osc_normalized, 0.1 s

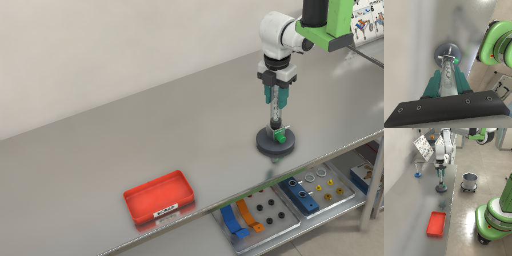R 668 121 161, 0 0 -100, -92 -39 0, 33. Base. Camera -91 631 856, 73 -24 -65, -40 -91 -12

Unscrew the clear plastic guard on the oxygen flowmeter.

[0.000, 0.000, 0.000, 0.001, -0.002, 0.331, 0.49, 0.000, 0.000, 0.000]
